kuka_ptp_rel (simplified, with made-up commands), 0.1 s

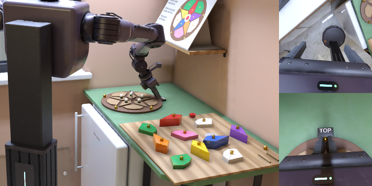R joints 79 27 -109 59 -60 -29 -8, 651 -313 30, 36 -42 -84, -76 -66 1, 14. L joints -8 139 43 124 -76 54 154, 357 217 415, 0 0 -100, 0 -100 0, 110. Torso joints 842. Base. Camera -1446 -763 755, 92 24 -32, 27 -96 5

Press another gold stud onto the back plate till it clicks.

R: GRIP(0.0)
